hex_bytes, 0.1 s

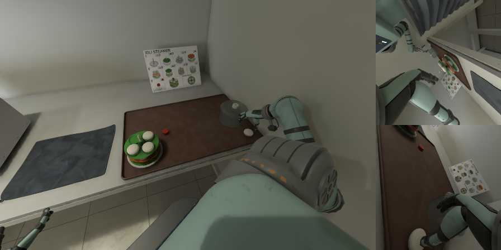R 307 466 441, 10 99 12, -73 -1 68, 68, tips 13 -1 105, 18 79 105, 3 79 105. L -421 410 37, -34 21 92, -94 0 -35, 81, tips 13 10 103, 18 -89 104, 3 -90 105. Base. Head -44 47. Camera 1551, 0 73 68, 100 0 0

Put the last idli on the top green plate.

7997BE88281D7ED8BD287800800800800800800800800800800800800800800800000800800800800800800800800800800800800800800
